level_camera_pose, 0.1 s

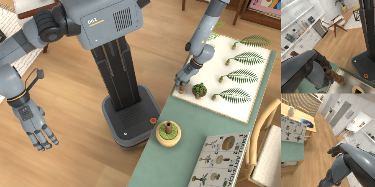R -386 860 308, 0 100 0, 43 0 -90, 96, tips 17 -13 122, 29 106 123, 6 107 125, -18 107 121. L 111 1292 702, 0 100 0, 82 0 57, 19, tips 17 -29 123, 25 -64 124, 6 -64 124, -13 -40 59. Base. Camera 1417, -7 89 44, 100 8 0
R404715327500600500543500410096t500500500i500500500m500500500r500500500 L528823425500600500582500557019t500500500i500500500m500500500r500500500 B500500500

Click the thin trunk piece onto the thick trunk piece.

R403715327 L528822425500600500582500557004t502482494i499509497m500508497r500500499
